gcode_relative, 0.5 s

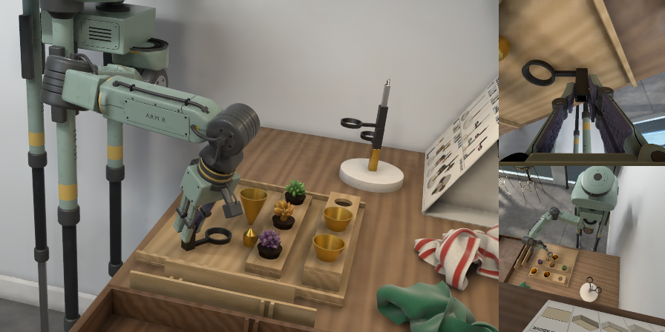R 489 -400 57, -32 25 -91, -61 -79 0, 18. Base. Camera 771 -1388 619, -17 91 -39, 97 22 9

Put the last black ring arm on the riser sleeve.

G91 G1 X9.7 Y12.1 Z71.5 A-0.7 B-1.0 C-5.4 S9.5
